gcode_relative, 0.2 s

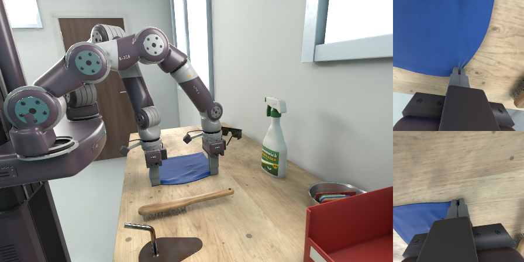R 525 -108 915, 1 0 -100, 2 -100 0, 6. L 313 -108 915, 0 0 -100, 2 -100 0, 4. Camera 303 -768 1274, 23 93 -28, 96 -26 -6

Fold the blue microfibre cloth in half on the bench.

T1 G91 G1 X0.0 Y1.2 Z-0.1 A0.0 B0.0 C0.0 S7.7
T2 G91 G1 X-0.1 Y2.2 Z0.3 A0.0 B0.0 C0.0 S1.5
